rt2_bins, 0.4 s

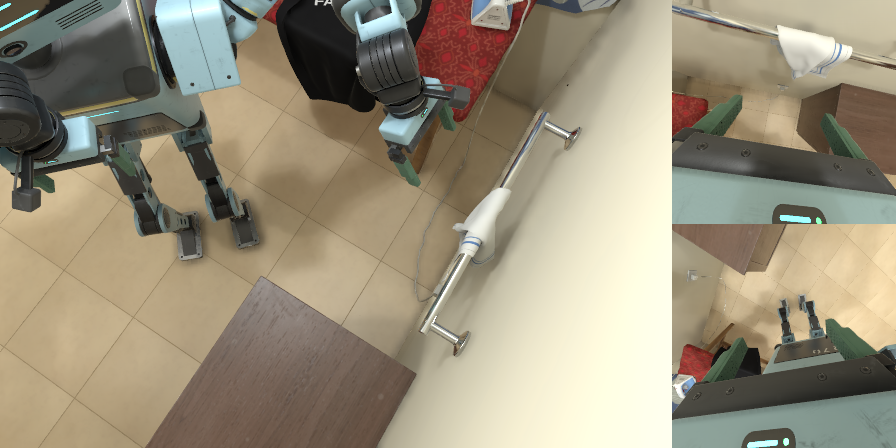R 294 54 1275, 0 0 -100, 0 -100 0, 110. L 337 586 1187, 35 35 -87, 70 -72 -1, 110. Camera 653 351 1981, -28 6 -96, 23 97 0

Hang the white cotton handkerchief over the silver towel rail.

0 128 128 128 128 128 128 0 128 128 129 128 128 128 0
